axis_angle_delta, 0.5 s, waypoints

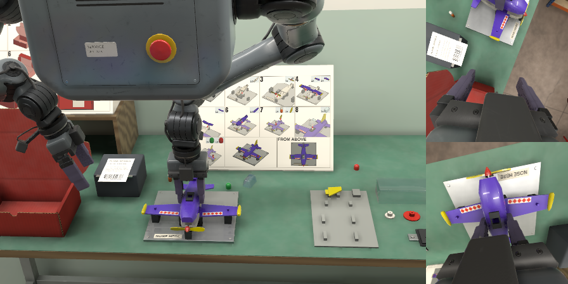R 269 -18 870, 0 0 -100, -1 100 0, 43. L 207 224 983, 6 -34 -94, -99 -17 0, 94. Base. Camera -936 -234 1737, 86 11 -50, 9 -99 -5

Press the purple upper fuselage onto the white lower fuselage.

right position: -0.1 0.0 -0.4; rotation: 0.00 -0.03 -1.00 0.4; gripper: 2.7
base: 0.0 0.0 0.0
